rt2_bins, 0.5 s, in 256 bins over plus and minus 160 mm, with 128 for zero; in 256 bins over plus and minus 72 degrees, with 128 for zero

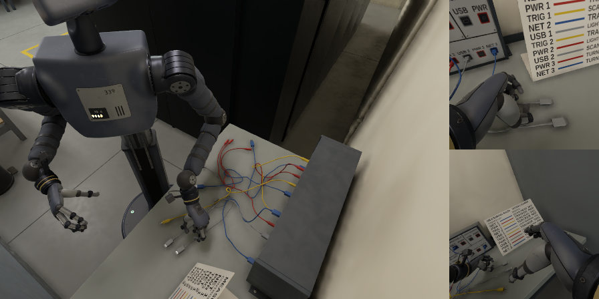R 316 -115 242, 22 86 -46, 97 -14 20, 96, tips 15 -12 123, 21 106 124, 4 106 125, -13 107 122, -28 104 102. L 399 184 44, 33 -39 -86, -75 -66 0, 15, tips 17 -26 107, 17 -68 108, 6 -44 74, -10 -40 66, -22 -39 59. Base. Camera 749 209 979, -62 16 -77, 22 98 3

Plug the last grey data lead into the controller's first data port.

0 128 128 128 128 128 128 0 128 128 128 128 128 128 128 128 128 128 128 128 128 128 128 129 127 129 128 128 126 213 128 128 128 128 128 128 128 128 128 128 128 128 128 128 128 128 128 128
